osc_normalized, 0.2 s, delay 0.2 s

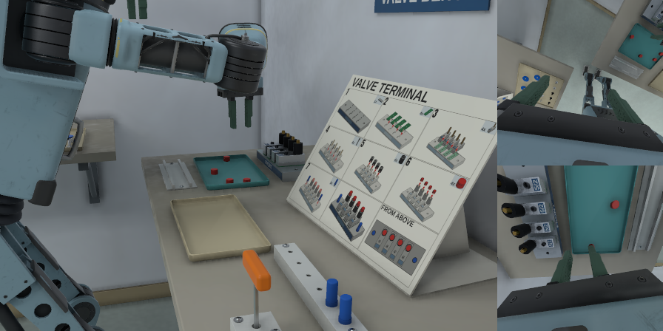R 512 -6 114, 0 0 -100, -100 4 0, 31. L 330 279 391, 0 0 -100, 0 -100 0, 110. Base. Camera -52 -1196 381, 42 86 -28, 90 -44 -1

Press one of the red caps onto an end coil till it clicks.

[-0.024, 0.039, -0.165, -0.004, -0.001, -0.017, 0.44, 0.000, 0.000, 0.000, 0.000, 0.000, 0.000, -1.00, 0.000, 0.000, 0.000]
